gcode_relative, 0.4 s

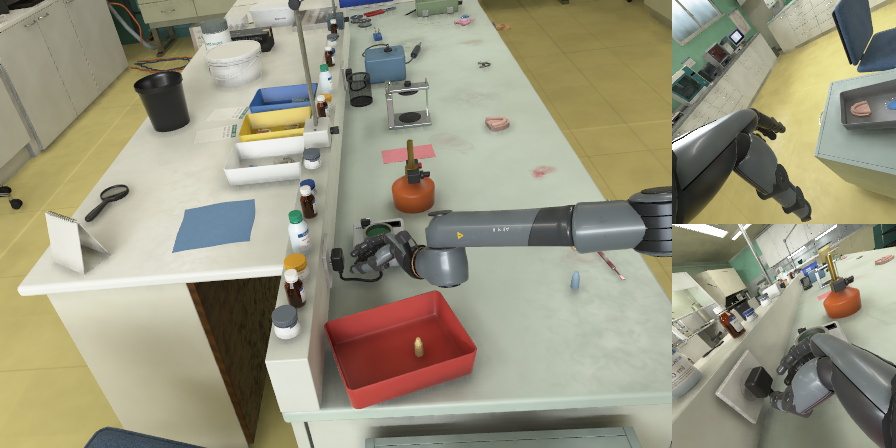R 526 -833 63, 58 -69 -43, -77 -63 -3, 22, tips 17 26 124, 25 68 125, 6 61 125, -13 40 67. L 606 -13 260, 0 0 -100, -100 0 0, 96, tips 17 13 122, 29 -106 123, 6 -107 125, -18 -107 121. Camera 1103 -117 792, -50 -66 -56, -73 67 -14

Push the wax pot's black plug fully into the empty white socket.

T1 G91 G1 X0.0 Y0.0 Z0.0 A0.0 B0.0 C0.0 S6.4
T1 M100 (thumb) 0.1 5.5 0.1
T1 M100 (index) -0.7 -7.4 0.1
T1 M100 (middle) 0.0 -6.8 0.2
